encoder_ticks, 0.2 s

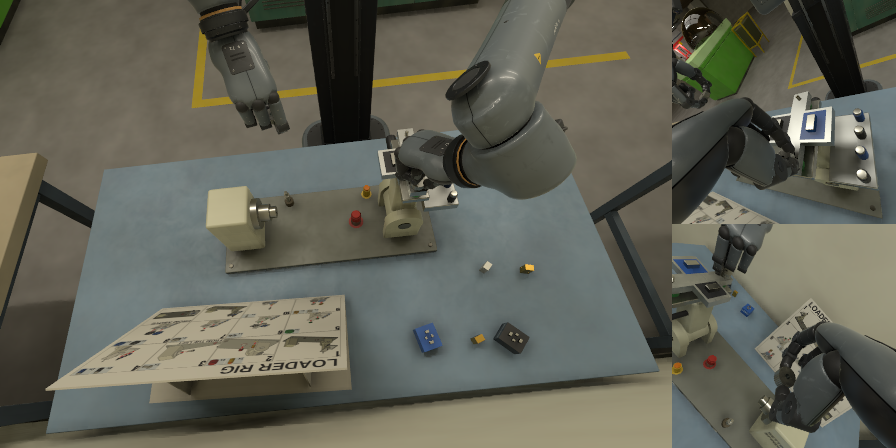R joints -35 137 34 116 -79 32 -143, 495 -170 321, 0 0 -100, 97 26 0, 10, tips 18 28 108, 25 63 109, 6 45 64, -14 43 56. L joints 83 25 -59 45 113 -107 -103, 612 66 277, 0 0 -100, 82 57 0, 0, tips 21 -36 123, 24 -57 124, 6 -45 63, -14 -43 56. Torso joints 685. Base. Camera 881 -76 752, -40 -1 -92, 10 99 -5
1653,3607,2437,3366,1147,2415,423,10,18,28,108,25,63,109,6,45,64,-14,43,56,2988,2333,1380,2562,3337,829,874,0,21,-36,123,24,-57,124,6,-45,63,-14,-43,56,685,0,0,2048

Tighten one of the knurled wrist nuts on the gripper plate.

1650,3608,2437,3365,1148,2413,423,0,18,32,106,25,57,106,6,45,64,-13,43,56,2991,2326,1380,2554,3336,829,871,0,21,-35,123,24,-58,124,6,-45,64,-13,-43,56,685,0,0,2047
